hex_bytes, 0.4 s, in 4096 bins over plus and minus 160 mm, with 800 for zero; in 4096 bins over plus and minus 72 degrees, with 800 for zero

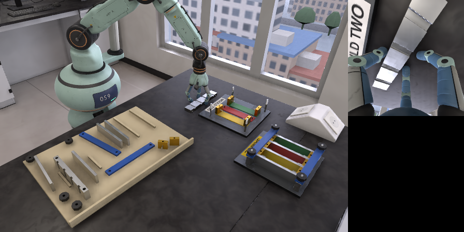R 122 718 1164, 0 100 0, -74 0 67, 53, tips 0 -51 147, 29 17 146, -17 10 146. Base. Camera 733, 0 58 82, 100 0 0

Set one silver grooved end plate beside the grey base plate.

800800800800800800A6C8008008008008008008387D5800800800800
